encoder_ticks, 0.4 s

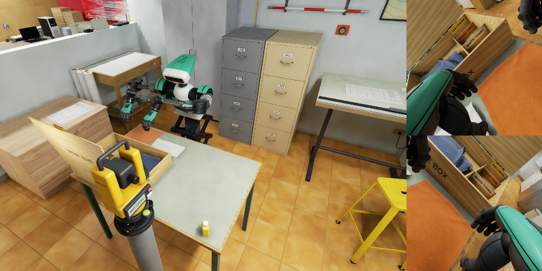R joints 87 80 -57 128 73 -71 37, 509 -254 925, 6 0 -100, 98 21 6, 55, tips 15 12 124, 21 82 125, 4 82 125, -13 82 122, -28 84 109. L joints 120 23 -92 111 64 -80 80, 511 -58 920, 6 -1 -100, -98 21 -6, 55, tips 14 -12 124, 21 -82 125, 4 -82 125, -13 -83 122, -28 -84 109. Torso joints 139. Base. Camera 1559 975 1862, -71 -38 -59, -47 88 -1
3035,2962,1402,3502,2876,1244,2465,55,15,12,124,21,82,125,4,82,125,-13,82,122,-28,84,109,3413,2307,996,3312,2772,1141,2961,55,14,-12,124,21,-82,125,4,-82,125,-13,-83,122,-28,-84,109,139,0,0,2048

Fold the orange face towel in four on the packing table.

2971,2970,1365,3515,2799,1300,2505,55,15,12,124,21,82,125,4,82,125,-13,82,122,-28,84,109,3359,2305,958,3308,2716,1178,2963,55,15,-12,124,21,-82,125,4,-82,125,-12,-82,122,-28,-83,109,139,0,0,2048
